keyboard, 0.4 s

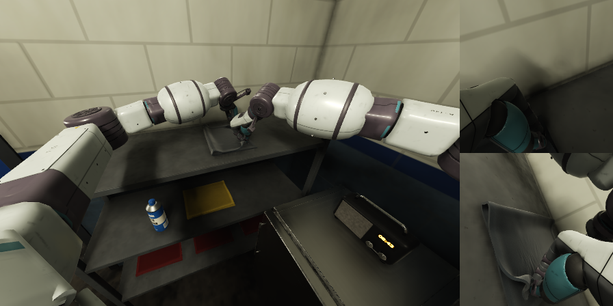R 69 335 634, 25 91 33, -77 -2 63, 0, tips 21 53 153, 24 74 155, 9 56 79. L 29 331 806, 29 95 12, 28 3 -96, 0, tips 22 -43 154, 26 -63 155, 9 -56 78. Head 25 33. Camera 1562, 0 54 84, 100 0 0

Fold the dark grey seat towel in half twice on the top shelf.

R> d15 f5 s4 L> d4 f6 w12
